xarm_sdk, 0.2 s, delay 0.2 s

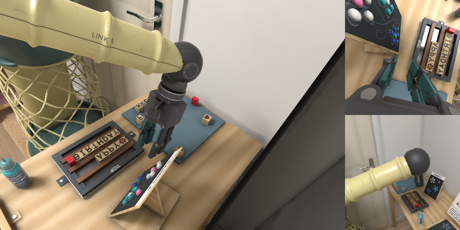R 792 -122 82, -4 -34 -94, -100 8 1, 33. Camera 1003 -378 536, -37 60 -71, 79 61 10
arm.set_servo_cartesian([792.0, -121.7, 81.9, 179.3, -20.1, -94.5])
arm.set_gripper_position(250)

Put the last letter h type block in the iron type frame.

arm.set_servo_cartesian([838.9, -70.5, 68.4, 179.8, -20.1, -94.1])
